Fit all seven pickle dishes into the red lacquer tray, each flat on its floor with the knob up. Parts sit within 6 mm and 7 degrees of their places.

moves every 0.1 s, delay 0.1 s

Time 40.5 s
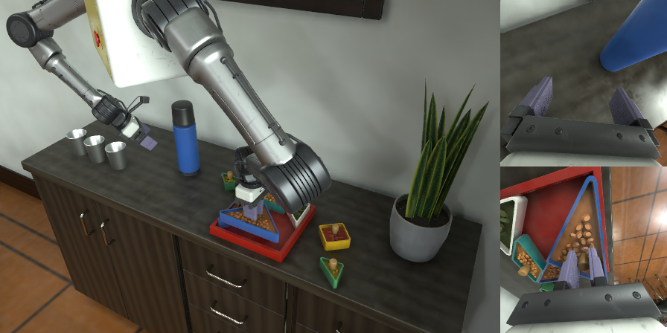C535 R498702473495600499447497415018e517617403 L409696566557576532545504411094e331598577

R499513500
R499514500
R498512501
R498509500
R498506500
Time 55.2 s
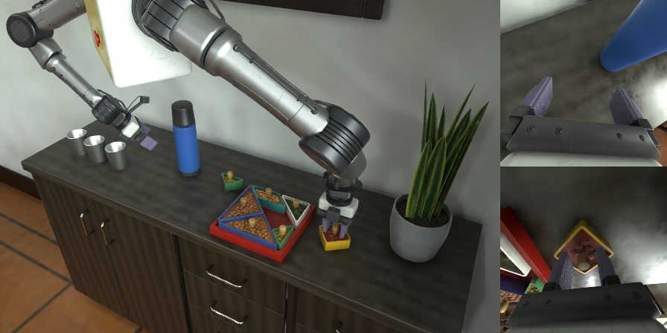C535 R557714469500600495588497452036e536606417 L409696566557576532545504411094e331598577

hold
hold
hold
R500498500
R500489500
R501477500
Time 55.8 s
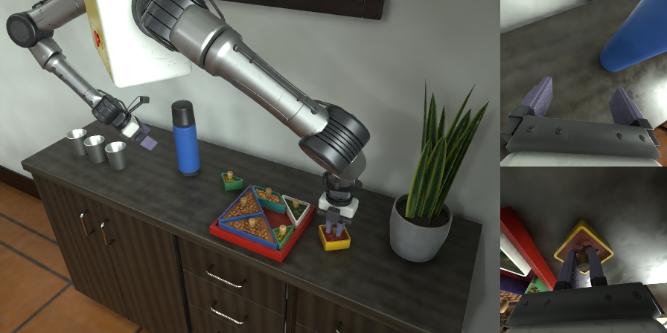C535 R557714469500600495588497452018e536606417 L409696566557576532545504411094e331598577

R502465500
R502460500
R501473500
R500490500
hold
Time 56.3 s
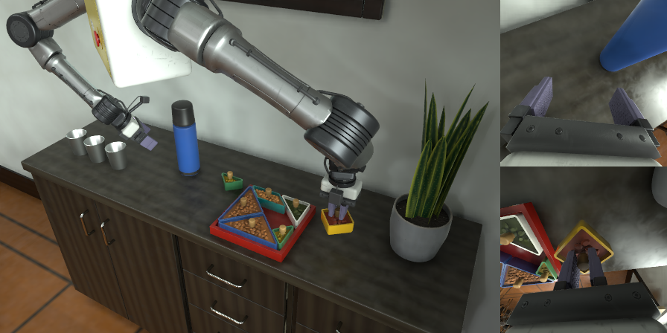C535 R557699469500600495588497452018e537597409 L410696566557576532545504411094e331598577

R500500501
hold
hold
R490491504500499500500
R479484508500498500500
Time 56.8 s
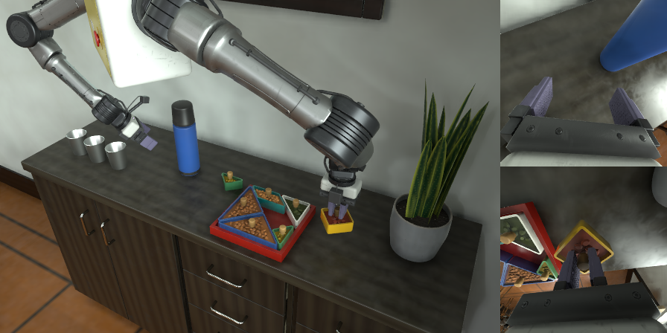C535 R556698469500600495588497452018e537597409 L409696566557576532545504411094e331598577

R466487512500497500500
R455494514500496500500
R449498517500496500500e498510506
R450500517500496501500e499512510
R455502516500496501500
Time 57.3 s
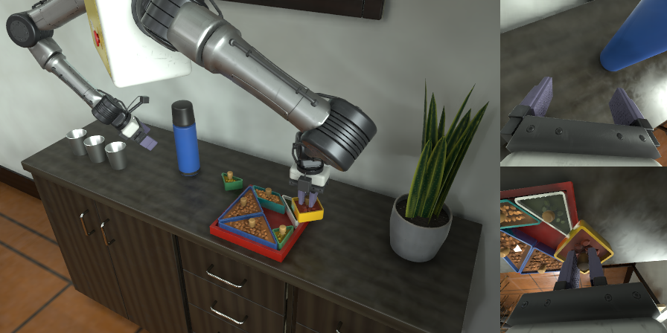C535 R534693477501600495591497458018e536599409 L409696566557576532545504411094e331598577

R461505513500496500500
R472510509
R483514505500499500500
R493513502
R498509501
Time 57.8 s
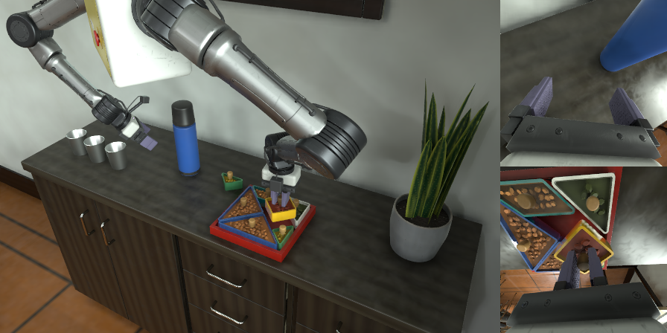C535 R519699482501600495593497462018e534607414 L409696566557576532545504411094e331598577

R500504500
hold
hold
hold
R501503500500499500500
R502506500
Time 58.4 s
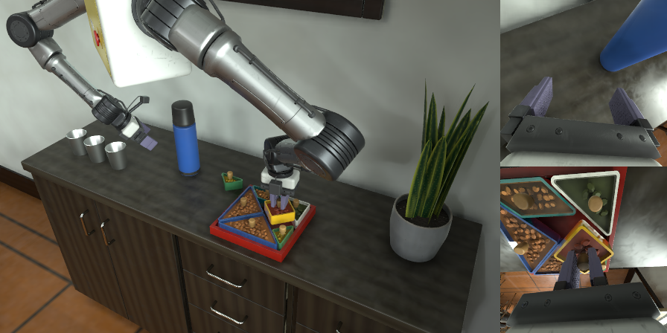C535 R518701482501600495593497463018e534608415 L409696566557576532545504411094e331598577

R501509500
R500511500
R500514500
R500515500
R501512499
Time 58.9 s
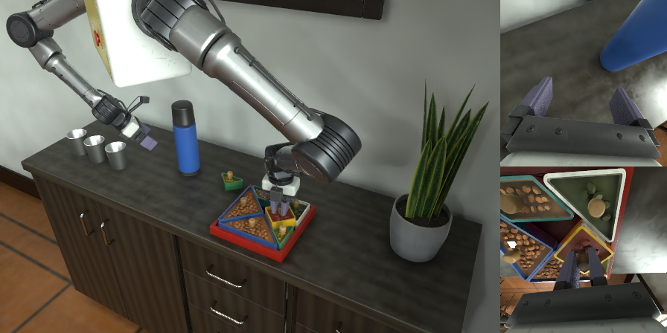C535 R519707482501600495593497463018e533611417 L409696566557576532545504411094e331598577

R501509499
R500506499
R500504500
R500502500
hold
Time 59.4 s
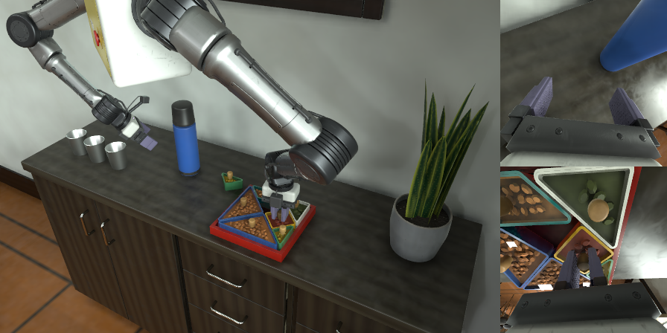C535 R519711482501600495593497463018e532613419 L409696566557576532545504411094e331598577

hold
R501501500501500500522
hold
R500501500500500500500
hold
hold
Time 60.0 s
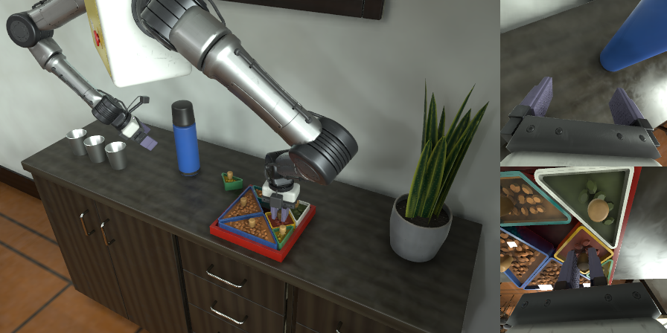C535 R519711482501600495593497463022e532613418 L409696566557576532545504411094e331598577

hold
hold
hold
R501494500
R501483500
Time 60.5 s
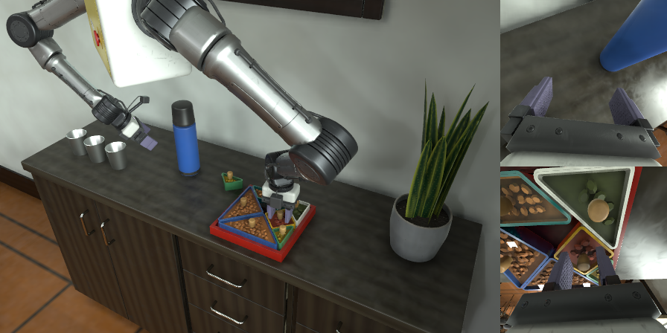C535 R519711482501600495593497463040e532613419 L409696566557576532545504411094e331598577

R496476506
R488475518
R479482531
R473491540
R470498543
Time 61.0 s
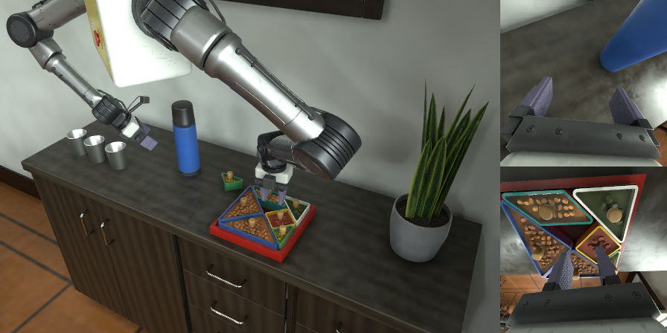C535 R513701491501600495593497463040e534612421 L410696566557576532545504411094e331598577

R470500543
R470500543
R470500542
R470500542
R470500543500501500500
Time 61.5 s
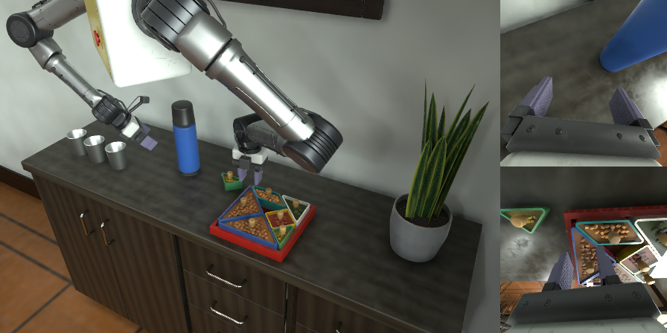C535 R496700515501600495593497463040e531624444 L409696566557576532545504411094e331598577

R472500541
R475501536
R480504528
R485509521
R490511513e487508512
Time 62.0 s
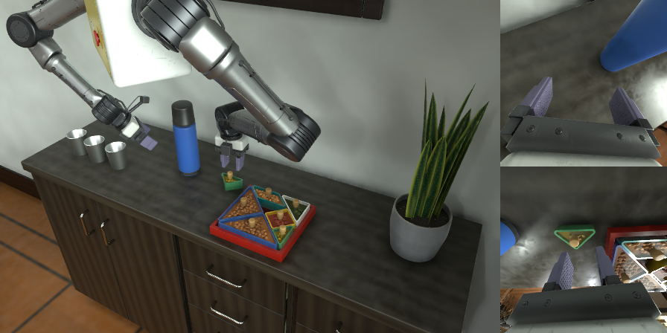C535 R483702534501600495593497462040e523631465 L409696566557576532545504411094e331598577

R496510505
R500507500
hold
R500501500
hold
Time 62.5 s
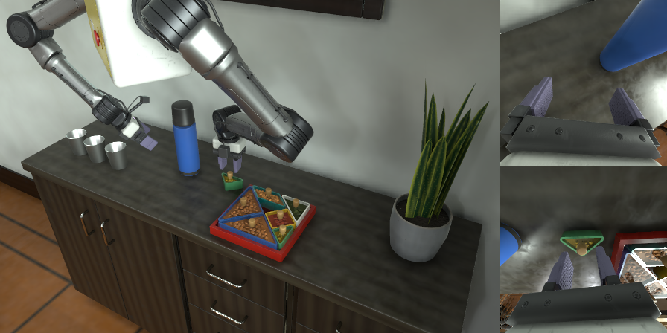C535 R481706537501600495593497462040e519634469 L410696566557576532545504411094e331598577

hold
R499507501
R499514501
R498516501
R499515501
R500512500
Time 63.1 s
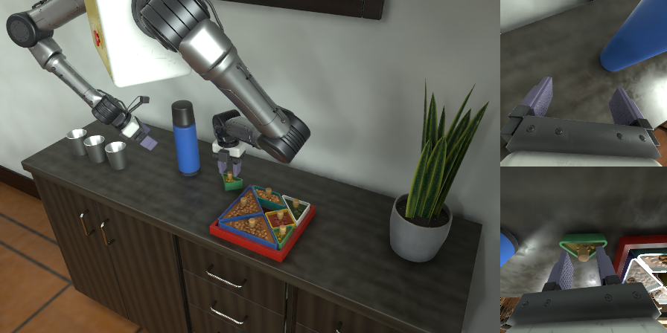C535 R481711537501600495593497462040e517635470 L409696566557576532545504411094e331598577

R500508500
R500504500
hold
hold
R500500500500500500460
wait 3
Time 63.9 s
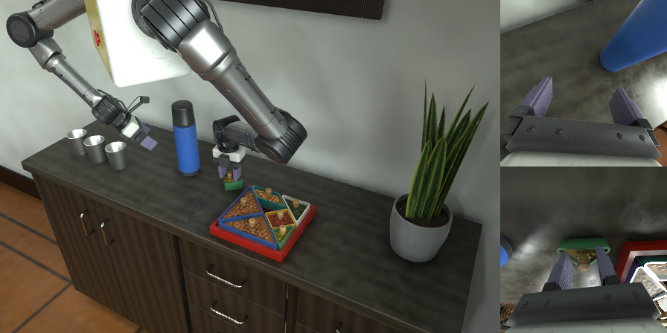C535 R481715537501600495593497462040e516636470 L409696566557576532545504411094e331598577

hold
hold
hold
hold
R500498500
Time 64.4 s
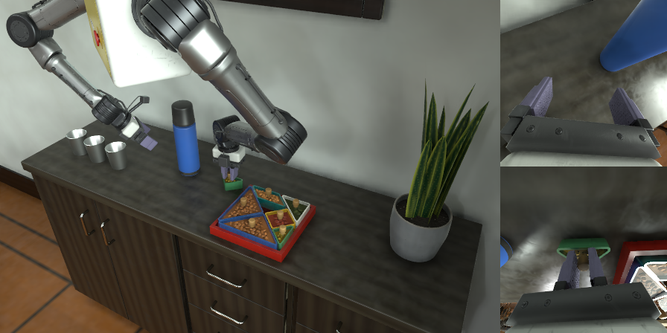C535 R481715537501600495593497462018e516636470 L409696566557576532545504411094e331598577

R500488500
R500477500
R501465500e512493496
R501460500e513492497
R500474500e508494499
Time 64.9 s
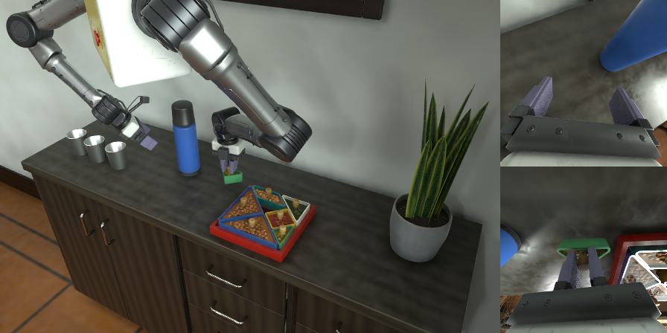C535 R481705537501600495593497462018e519634469 L409696566557576532545504411094e331598577

R500491500
hold
R500500500
R502499499
R506492492
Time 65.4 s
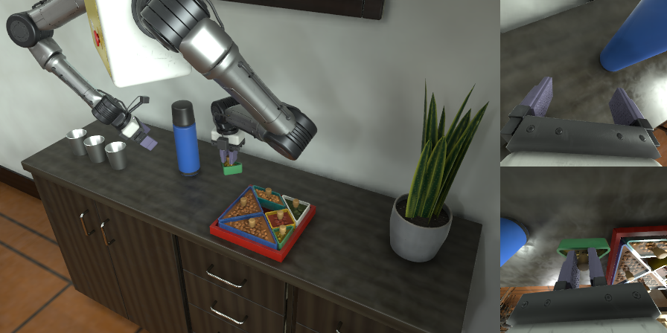C535 R481698537501600495593497462018e521632469 L409696566557576532545504411094e331598577

R513485483
R523488471
R529495463500499500500
R530499458e517485455
R531499458e514484454
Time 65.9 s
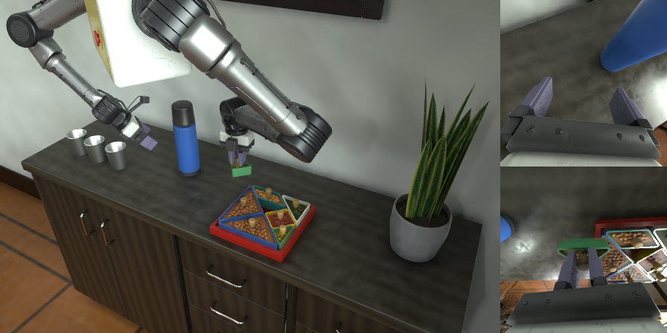C535 R490694525501600495593497463018e529627457 L410696566557576532545504411094e331598577

R532500459e512481455
R532501459e510479457
R528502462499499500500e507480462
R524504468
R517510478
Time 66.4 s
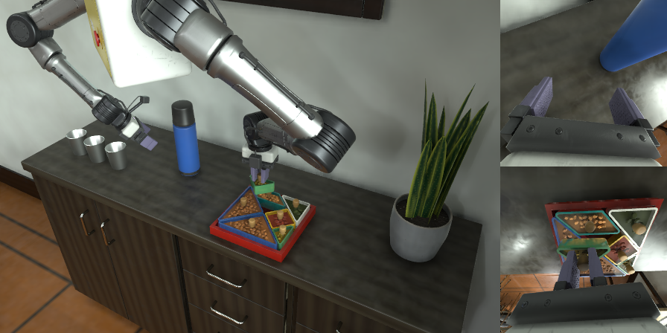C535 R507694503501600495593497464018e535617433 L410696566557576532545504411094e331598577

R511515487
R505514495
R501509499
R500504501
hold
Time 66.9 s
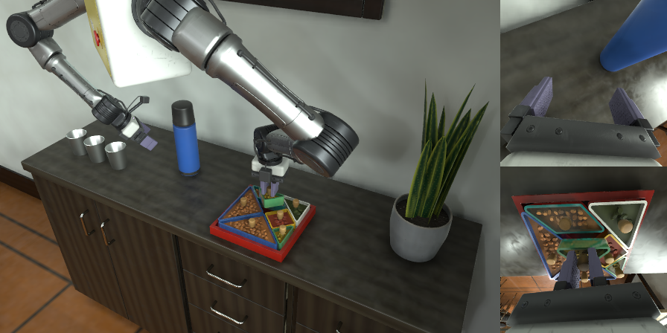C535 R512700496501600495593497464018e535615427 L409696566557576532545504411094e331598577

R500500500
hold
hold
R500503500501500500500
R501506501
R501510501
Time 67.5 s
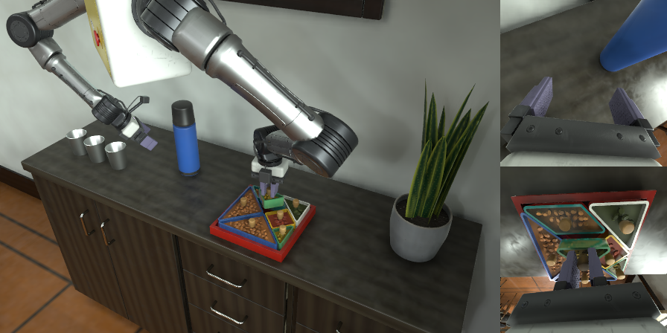C535 R512701496501600495593497464018e534615427 L410696566557576532545504411094e331598577

R500512501
R500514500
R500514500
R500513500
R500510500
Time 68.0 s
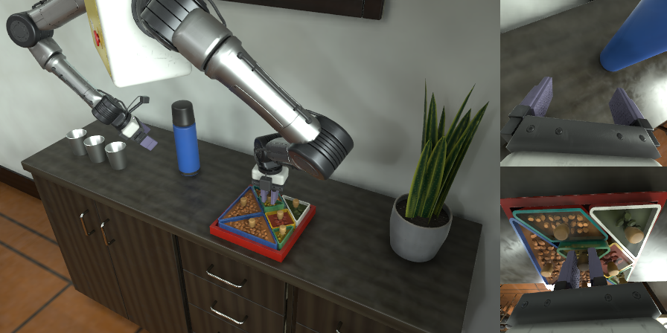C535 R512708497501600495593497464018e533618429 L409696566557576532545504411094e331598577

R500506500
R501504500
hold
hold
R500501500500500500522
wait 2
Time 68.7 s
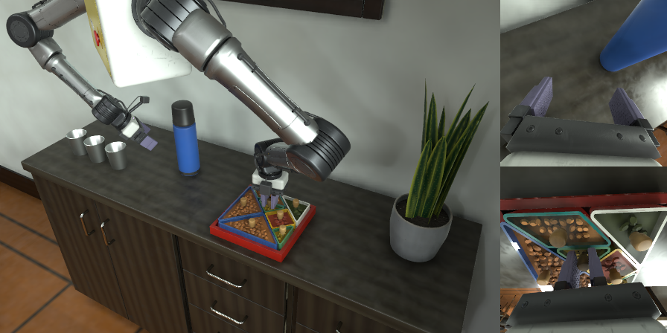C535 R512712497501600495593497464018e532620430 L409696566557576532545504411094e331598577

hold
hold
hold
hold
hold
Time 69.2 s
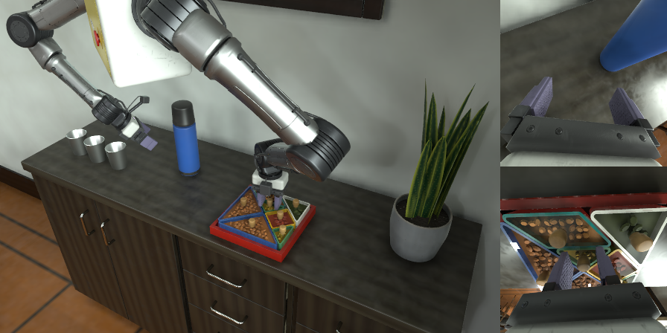C535 R512712497501600495593497464040e532620430 L409696566557576532545504411094e331598577

R500498500
R500489500
R499479499
R497469499
R491462500
R481461501
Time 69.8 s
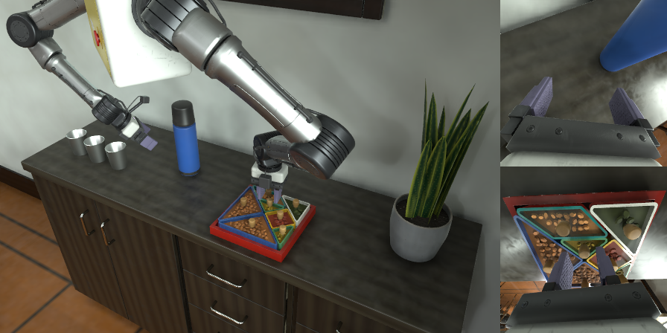C535 R511703496501600496593497464040e534616428 L410696566557576532545504411094e331598577

R472464502
R466469503
R466474504
R469480503
R474485502
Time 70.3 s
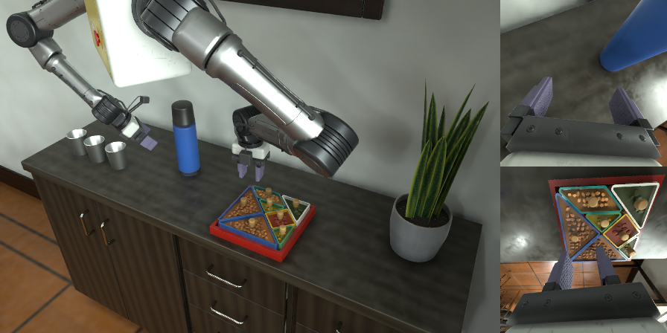C535 R497685498501600496593497464040e534616428 L409696566557576532545504411094e331598577

R480490501
R485493502
R492496501
R497499500
hold
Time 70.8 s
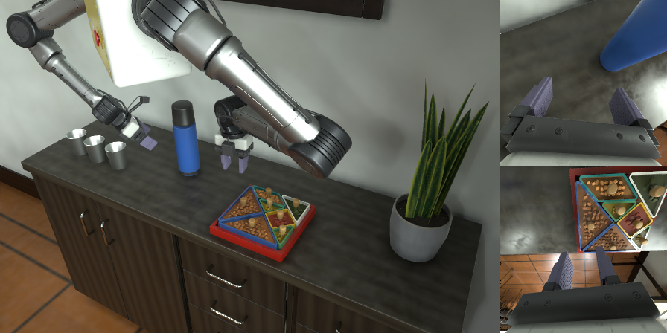C535 R487679499501600496593497464040e533619432 L409696566557576532545504411094e331598577

hold
hold
hold
hold
hold
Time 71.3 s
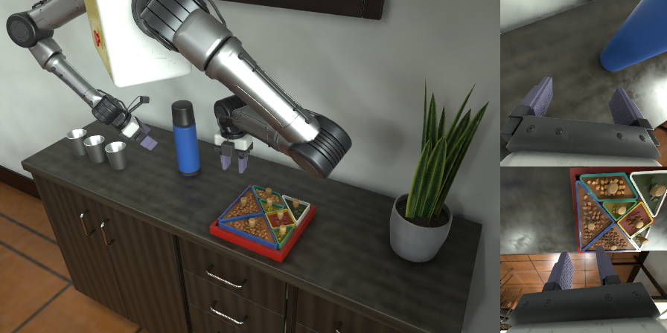C535 R487679498501600495593497464040e533619432 L409696566557576532545504411094e331598577

hold
hold
hold
hold
hold
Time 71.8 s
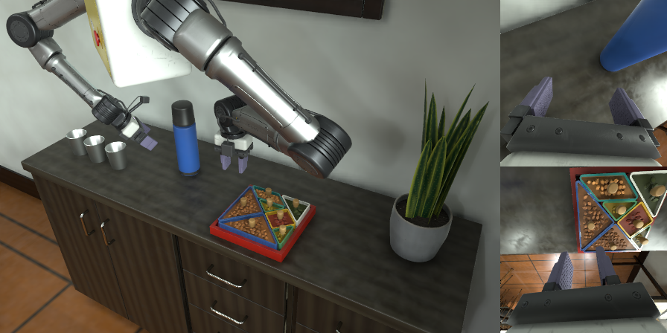C535 R487679498501600495593497464040e533619432 L409696566557576532545504411094e331598577

done
